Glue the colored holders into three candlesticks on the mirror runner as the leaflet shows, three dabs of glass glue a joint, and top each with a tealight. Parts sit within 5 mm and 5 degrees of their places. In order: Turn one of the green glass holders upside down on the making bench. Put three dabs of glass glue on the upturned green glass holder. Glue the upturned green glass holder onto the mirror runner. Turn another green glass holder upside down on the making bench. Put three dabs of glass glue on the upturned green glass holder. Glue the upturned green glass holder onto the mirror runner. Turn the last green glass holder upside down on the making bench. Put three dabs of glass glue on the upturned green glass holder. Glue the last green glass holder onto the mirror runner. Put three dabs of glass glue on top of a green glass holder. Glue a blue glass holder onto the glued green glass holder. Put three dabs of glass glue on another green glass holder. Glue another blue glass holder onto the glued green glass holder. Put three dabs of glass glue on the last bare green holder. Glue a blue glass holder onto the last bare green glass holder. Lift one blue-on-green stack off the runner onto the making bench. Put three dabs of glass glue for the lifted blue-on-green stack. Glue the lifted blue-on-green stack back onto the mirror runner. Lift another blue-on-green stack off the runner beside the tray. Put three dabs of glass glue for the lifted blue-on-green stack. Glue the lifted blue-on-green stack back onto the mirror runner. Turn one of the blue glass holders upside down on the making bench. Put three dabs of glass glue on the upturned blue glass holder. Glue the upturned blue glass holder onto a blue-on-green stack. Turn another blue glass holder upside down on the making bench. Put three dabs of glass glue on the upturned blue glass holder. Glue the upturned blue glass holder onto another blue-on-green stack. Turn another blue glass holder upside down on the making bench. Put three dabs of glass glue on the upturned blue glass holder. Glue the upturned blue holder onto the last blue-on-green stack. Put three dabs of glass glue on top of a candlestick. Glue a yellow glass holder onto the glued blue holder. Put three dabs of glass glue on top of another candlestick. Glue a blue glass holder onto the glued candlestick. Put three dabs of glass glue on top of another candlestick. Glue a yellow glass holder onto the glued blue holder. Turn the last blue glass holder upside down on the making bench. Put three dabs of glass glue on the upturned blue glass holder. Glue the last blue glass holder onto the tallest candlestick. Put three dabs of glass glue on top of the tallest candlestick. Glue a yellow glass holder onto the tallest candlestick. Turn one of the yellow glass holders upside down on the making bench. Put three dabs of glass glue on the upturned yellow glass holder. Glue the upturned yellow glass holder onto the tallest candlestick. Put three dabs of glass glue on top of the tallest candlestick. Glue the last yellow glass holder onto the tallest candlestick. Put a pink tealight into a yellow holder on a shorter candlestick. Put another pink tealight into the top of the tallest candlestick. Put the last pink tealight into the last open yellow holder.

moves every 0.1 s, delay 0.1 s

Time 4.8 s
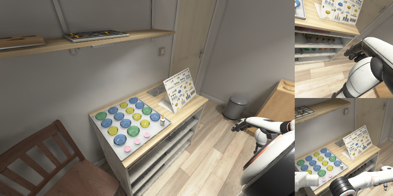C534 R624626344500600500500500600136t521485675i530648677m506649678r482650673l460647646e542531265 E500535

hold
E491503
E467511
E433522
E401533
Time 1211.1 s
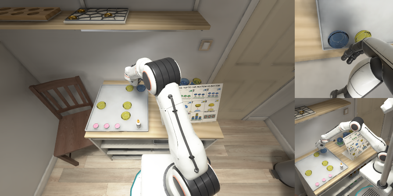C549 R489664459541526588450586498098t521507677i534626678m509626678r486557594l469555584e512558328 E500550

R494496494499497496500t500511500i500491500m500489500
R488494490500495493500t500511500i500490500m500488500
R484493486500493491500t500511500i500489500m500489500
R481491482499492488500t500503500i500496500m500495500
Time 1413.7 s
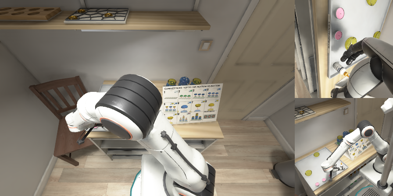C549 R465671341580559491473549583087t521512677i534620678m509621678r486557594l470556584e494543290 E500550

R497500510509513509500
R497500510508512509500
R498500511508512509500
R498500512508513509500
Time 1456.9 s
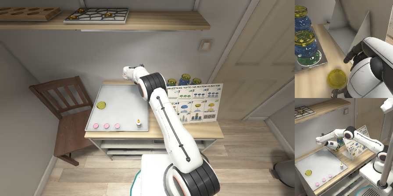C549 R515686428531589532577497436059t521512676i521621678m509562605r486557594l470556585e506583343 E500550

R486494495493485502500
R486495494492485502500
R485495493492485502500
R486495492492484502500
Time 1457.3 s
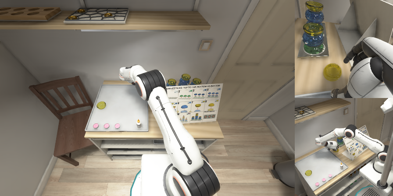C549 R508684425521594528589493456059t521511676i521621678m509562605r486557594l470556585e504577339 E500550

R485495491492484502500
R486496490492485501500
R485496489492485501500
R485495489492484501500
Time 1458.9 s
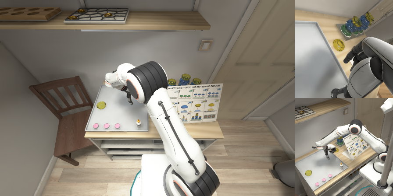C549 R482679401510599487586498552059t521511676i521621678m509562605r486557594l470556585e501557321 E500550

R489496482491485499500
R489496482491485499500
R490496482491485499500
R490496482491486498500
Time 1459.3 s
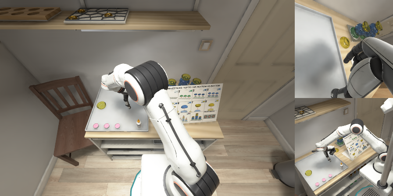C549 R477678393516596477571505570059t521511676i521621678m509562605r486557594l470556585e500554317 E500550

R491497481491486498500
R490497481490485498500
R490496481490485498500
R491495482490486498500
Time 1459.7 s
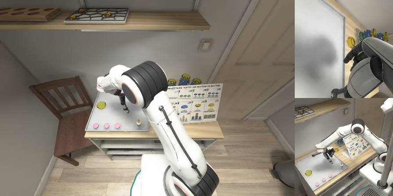C549 R473676385526591468554514583059t521511676i521621678m509562605r486557594l470556585e499552313 E500550

R492496482490486498500
R492496482490486497500
R492496482490486497500
R492495483490486497500
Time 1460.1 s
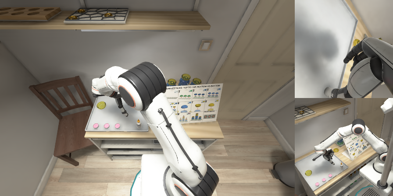C549 R470674377538584462536525590059t521511676i521621678m509562605r486557594l470556585e498551311 E500550

R494496483490486497500
R495496483489486497500
R495497483489487497500
R495497483490487496500
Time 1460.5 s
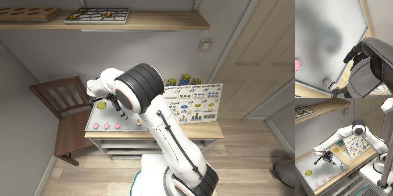C549 R467673369551575459517538591059t521511676i521621678m509562605r486557594l470556585e496550308 E500550

R496497483490487496500
R496496483489487497500
R496496485489487497500
R496496485489486496500
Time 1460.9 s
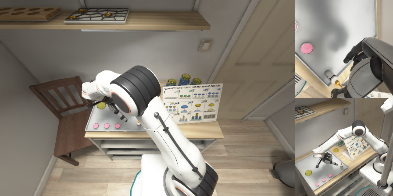C549 R466671363564566460502551586059t521511676i521621678m509562605r486557594l470556585e494551307 E500550

R497497485490487496500
R498498486490487496500
R499498486489487496500
R498497488490489496500
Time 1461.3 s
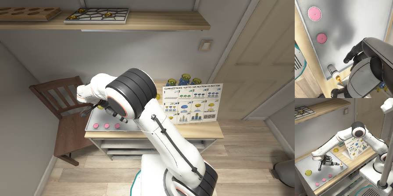C549 R465669357576555465488564576059t521511676i521621678m509562605r486557594l470556585e492552305 E500550

R498497490492491496500
R499498492494493498500
R500498494496496499500
hold
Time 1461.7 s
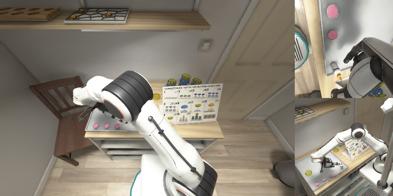C549 R464668353583548470482573566059t521511676i521621678m509562605r486557594l470556585e489553304 E500550

R501499499500500500500
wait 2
Ri500501501m500500501
Rt500495501i502506501m499502510
Rt501489502i506512502m498513543
Rt501485501i508522499m499552566
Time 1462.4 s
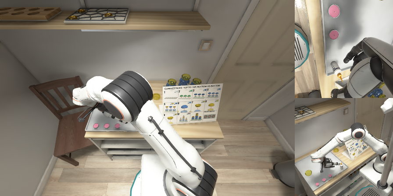C549 R464668353583547470482573565061t521510677i522623679m508562608r486557594l470556585e489553304 E500550

Rt501482499i509520498m501573557
Rt500487498i507512498m502561525
Rt500490498i504504499m502530504
Rm501518499
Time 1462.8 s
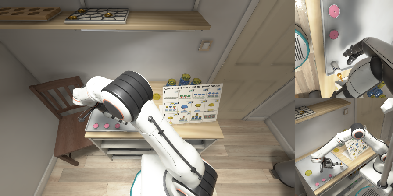C549 R464668353583547470482573565129t522489677i533648677m508631679r486557594l470556585e489553304 E500550

Rt500497499
Rt500502500i500499500m500498499
R501499498499499500500t500507501i500494500m500488500
R501499497498497499500t500512501i500490500m500488500
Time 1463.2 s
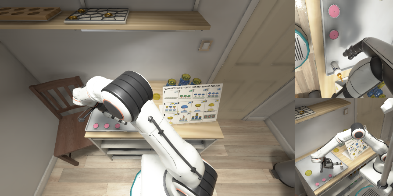C549 R464668353583547470482573565136t522485675i534645678m509647678r486557594l470556585e489553304 E500550

R501499494495494498500t499515501m500488500
R501499492493491497500t499513500i500491499m500488500
R501498490491489496500t500512500i500490500m500488500
R501498489490487495500t500512500i500489500m500488500
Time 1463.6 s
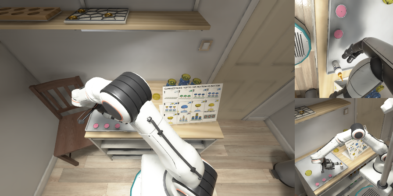C549 R464668351587543475478578558108t521502677i533633678m509629678r486557594l470556585e488553303 E500550

R501498489490487495500t500512500i500488500m500488500
R502498489490487495500t500511500i500489500m500488500
R502498489489487494500t500510500i500489500m500495500
R503499490489488494500t500503500i500495500m500496500
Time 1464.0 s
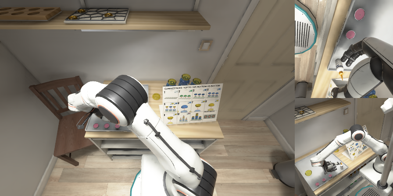C549 R465667347594533487475588541078t521517677i533618678m509613678r486557594l470556585e486554302 E500550

R503500491489488494500t500502500i500495500
R504501492490487494500t500499500i500499500m500499500
R504501492490487494500t500504500i500497500m500498500r500500499l500500499
R505501492489488494500t500502500i500499500m500500501r500499500l500499500
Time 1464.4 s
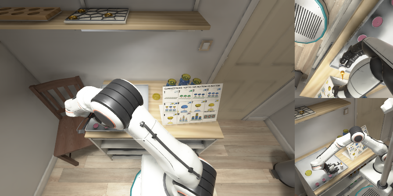C549 R466666345597523502477595521068t521521677i533611678m509610678r486557594l470556585e483556300 E500550

R505501493489488494500t500504500i500497500m500498500r500500499l500500499
R505502494490487494500t500501500i501500500m500501500r500500501l500500501
R506502494490487494500
R506502494490488493500t500499500i500501500
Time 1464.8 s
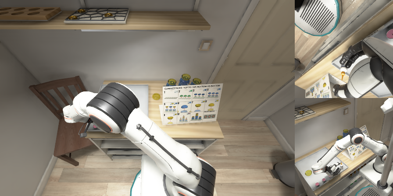C549 R467667343597516518484599501063t521524677i534609678m509608678r486557593l470555584e481558299 E500550

R505502495490488493500
R506502496490488493500
R507502496490488493500
R507503496490487493500
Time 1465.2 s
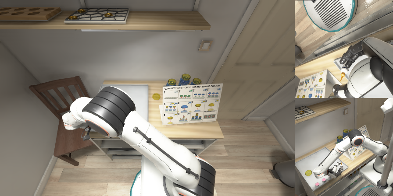C549 R469668342593510535496599484065t521523677i534610678m509610678r486557594l470555585e478559297 E500550

R506503496490488493500
R506503497490488492500
R506503498490488492500
R507503498490488492500
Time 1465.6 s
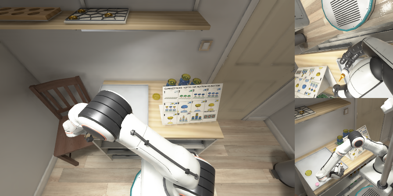C549 R471669341586506551511594469065t521523677i534610678m509610678r486557594l470555585e476561295 E500550

R507503498490488492500
R507503498490488492500
R507503499490488492500
R508503499491489491500
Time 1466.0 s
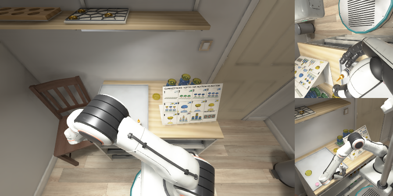C549 R473671341575505565529586459065t521523677i534610678m509610678r486557594l470555585e475562293 E500550

R507503499491489491500
R507503498490489491500
R507503499490488491500
R507504499491489491500
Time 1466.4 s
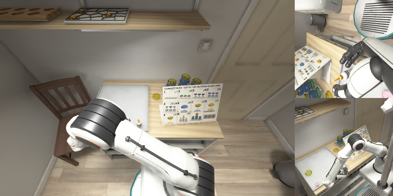C549 R475672342564506577548574454065t521523677i534610678m509610678r486557594l470555585e473563291 E500550

R506504499491489491500
R507504499490489490500
R507504499490489490500
R507505500491489490500
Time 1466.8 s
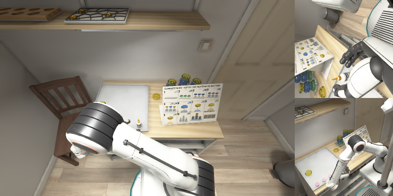C549 R477675342550510586566559454065t521523677i534610678m509610678r486557594l470555585e472563288 E500550

R506505500491490491500
R506505500490490490500
R507504499490490490500
R507504499491490489500
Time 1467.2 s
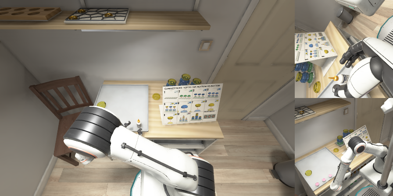C549 R479677342538517591581541459065t521523677i534610678m509610678r486557594l470555585e470564286 E500550

R507504499491490489500
R507504499491490489500
R507504498491490489500
R506504499491490490500
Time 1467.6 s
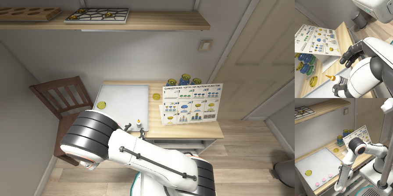C549 R481680342527525593592521468065t521523677i534610678m509610678r486557594l470555585e469565284 E500550

R505504499492491491500
R505503499493493491500
R504502499495495493500
R503501500497497497500
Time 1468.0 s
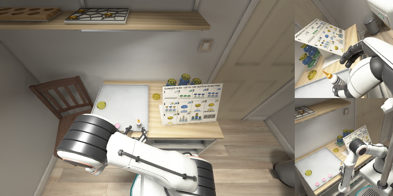C549 R483682341518534592598503480065t521523677i534610678m509610678r486557594l470555585e468565282 E500550

R502500500498498499500
R501500500
hold
hold
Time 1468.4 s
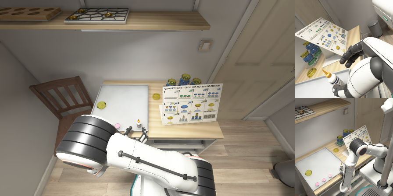C549 R483683341516536592599499483065t521523677i534610678m509610678r486557594l470555585e468565281 E500550

hold
hold
hold
R501500501
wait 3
R501501502
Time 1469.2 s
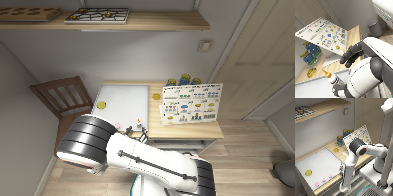C549 R483683341516536592599500483065t521523677i534610678m509610678r486557594l470555585e468565281 E500550

R501503504
R503505508
R504506511
R504508513501501500500
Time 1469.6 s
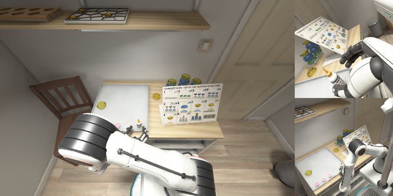C549 R484685344516536592599500483065t521523677i534610678m509610678r486557594l470555585e468566283 E500550

R503509513
R504509512
R504507511
R503506511
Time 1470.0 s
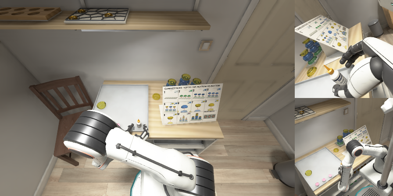C549 R485689350517535592598500482065t521523677i534610678m509610678r486557594l470555585e466570288 E500550

R503505510
R502504509
R502503508
R502502505
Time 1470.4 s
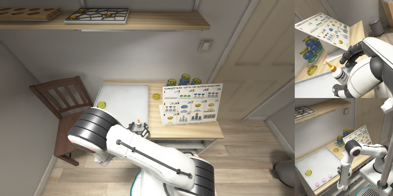C549 R486691354517535592598500482065t521523677i534610678m509610678r486557594l470555585e466573291 E500550

R502502502
R501501501
hold
hold
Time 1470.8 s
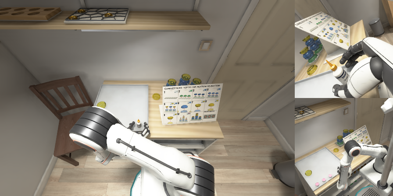C549 R486692355517535592598500482065t521523677i534610678m509610678r486557594l470555585e466574293 E500550

hold
Rt500505500i500494500m500495500
hold
Rt500505500i500494500m500495500
Rt500504500i500494500m500495500
Rt500504500i500494500m500495500
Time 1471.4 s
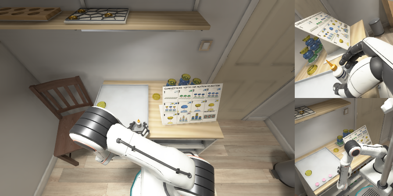C549 R486692355517535592598500482055t521528677i534604678m509605678r486557594l470555585e466573293 E500550

Rt500504500i500494500m500495500
Rt500504500i500494500m500495500
Rt500504500i500494500m500495500
Rt500505500i500494500m500495500
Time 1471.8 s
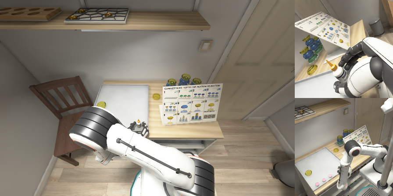C549 R486692355517535592598500482043t522533677i534596678m509598678r486557594l470555585e466573293 E500550

Rt500505500i500494500m500495500
Rt500505500i500494500m500495500
Rt500505500i500494500m500495500
Rt499500500i500499500m500495500
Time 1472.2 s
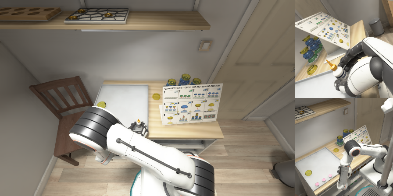C549 R486692355517535592598500482031t522538677i534589679m509592678r486557594l470555585e466573293 E500550

Rm500495500
Rt500505499i499496499m500499499l500500499
Rt500510498i499494499m500499499r500500497l500500497
Rr500500496l501500496
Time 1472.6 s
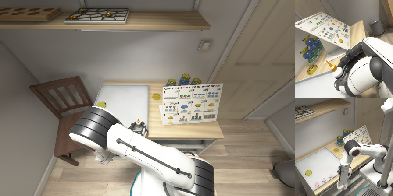C549 R486692355517535592598500482029t522537677i534587679m509588678r486557594l470555585e466573293 E500550

Rt500508498m500498499r500500496l501501496
Rr500500496l501501496
Rt501507499r500500496l500501497
Rr500501496l500501497
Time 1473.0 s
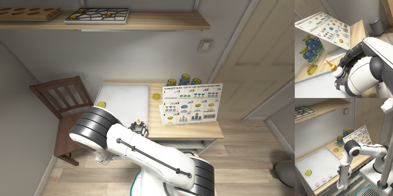C549 R486692355517535592598500482028t521539677i534587679m509589678r486557589l470556580e466573293 E500550

hold
hold
R501496499r500502498l500500499
R501491499
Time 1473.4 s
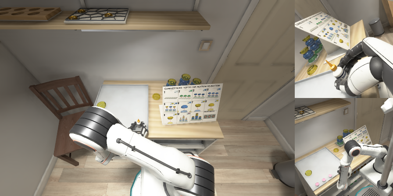C549 R486692355517535592598500482028t522538677i534587679m509589678r486558585l470557577e466573293 E500550

R501483498
R501477498
R501474500500500501500
R502475504501501503500
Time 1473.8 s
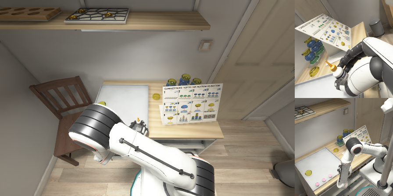C549 R486685354517536592598500482028t521538677i534587679m509589678r486560584l469557576e469568291 E500550

R502480513503502507500
R502486522505502510500
R503490529506503513500
R505493531507504515500
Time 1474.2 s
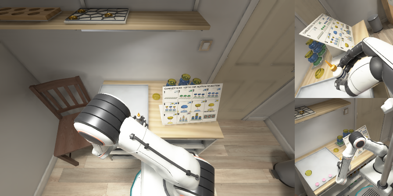C549 R486676360515534593598510481028t521538677i534587679m509589678r486560584l469557576e477559293 E500550

R505494532508505516500
R506494531508505515500
R506492530508506514500
R506490528508507514500
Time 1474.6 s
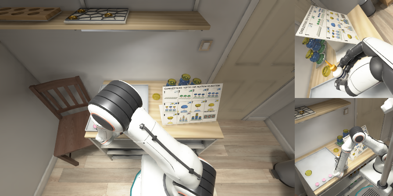C549 R488673374514527595591534477028t521538677i534587679m509589678r486560584l469557576e484555299 E500550

R506490527509507514500
R508490525509507513500
R509490524509508512500
R509490524510509512500
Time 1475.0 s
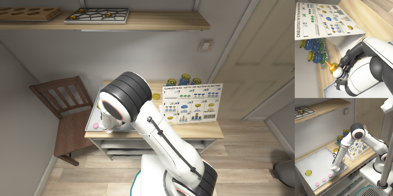C549 R491669386520517596579555473028t521538677i534587679m509589678r486560584l469557576e489553304 E500550

R509490523510509511500
R510489522510510511500
R511489521510510511500
R511489520511510510500
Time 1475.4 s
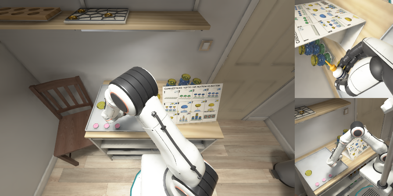C549 R495664397533507594564572472028t521538677i534587679m509589678r486560584l469557576e493553309 E500550

R512489519511510509500
R512490519511510509500
R513490519511510509500t502507498i499494498
R512489518510510509500
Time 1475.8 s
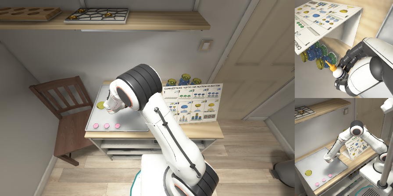C549 R501659406547498588549584476028t521538677i534587679m509589678r486560584l469557576e496554313 E500550

R513489516510510509500
R513490515511511509500
R514491514511511509500
R514492513511510508500
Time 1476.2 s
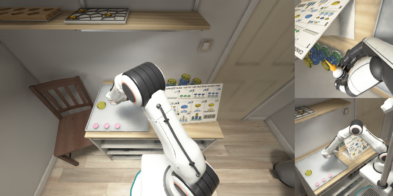C549 R507655413562491578533593484028t521538677i534586679m509589678r486560584l469557576e499555317 E500550

R514492514511511508500
R514491514511511508500
R515491513511510508500
R517492512512510508500
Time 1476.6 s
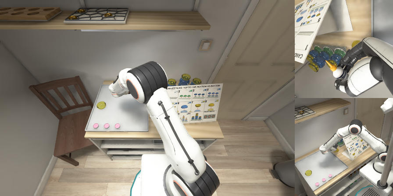C549 R514651419576488564519598496028t522538677i534586679m509589678r486560584l469557576e501557321 E500550

R517493512512511507500
R517494512511511507500
R517494512512510508500
R518493511512510507500
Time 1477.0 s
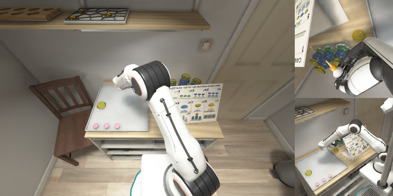C549 R522648424587487548508599511028t522538677i534586679m509589678r486560584l469557576e504559325 E500550

R519493511512510507500
R520494512512510507500
R521494512512509507500
R521493512513509507500
